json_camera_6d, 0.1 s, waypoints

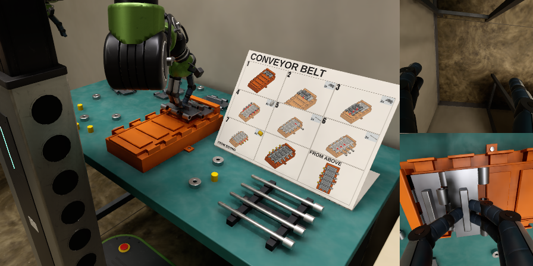R -56 -97 1041, -3 89 46, -66 33 -67, 6, tips 0 -13 145, 12 10 147, -12 10 146. L -669 -426 1459, 0 87 49, -67 37 -65, 126, tips 0 75 145, 12 -74 147, -12 -74 147. Base. Camera 1379, 0 -87 -50
{"right": {"position": [-0.056, -0.097, 1.041], "rotation": [0.747, 0.331, -0.577, -0.664, 0.326, -0.673], "gripper": 0.006, "thumb": [0.000, -0.013, 0.145], "index": [0.012, 0.010, 0.147], "middle": [-0.012, 0.010, 0.146]}, "left": {"position": [-0.669, -0.426, 1.459], "rotation": [0.747, 0.328, -0.578, -0.665, 0.370, -0.649], "gripper": 0.126, "thumb": [0.000, 0.075, 0.145], "index": [0.012, -0.074, 0.147], "middle": [-0.012, -0.074, 0.147]}, "base": [0.000, 0.000, 0.000]}

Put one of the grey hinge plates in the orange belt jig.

{"right": {"position": [-0.057, -0.095, 1.043], "rotation": [0.742, 0.331, -0.582, -0.669, 0.320, -0.671], "gripper": 0.000, "thumb": [0.000, 0.007, 0.135], "index": [0.012, -0.008, 0.139], "middle": [-0.012, -0.008, 0.139]}, "left": {"position": [-0.668, -0.426, 1.459], "rotation": [0.747, 0.330, -0.578, -0.665, 0.371, -0.648], "gripper": 0.126, "thumb": [0.000, 0.075, 0.145], "index": [0.012, -0.074, 0.147], "middle": [-0.012, -0.074, 0.147]}, "base": [0.000, 0.000, 0.000]}
